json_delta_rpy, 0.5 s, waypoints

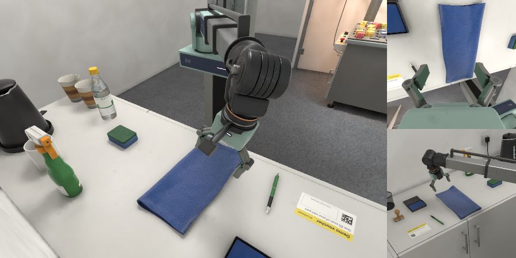R 717 449 1002, 6 -28 -96, -4 -96 28, 96. Camera 1024 623 1375, -62 -48 -62, -58 81 -5

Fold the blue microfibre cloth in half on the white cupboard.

{"arm": {"position": {"x": -85.6, "y": 12.1, "z": 11.8}, "rotation": {"roll": 2.1, "pitch": 3.8, "yaw": -0.2}}}
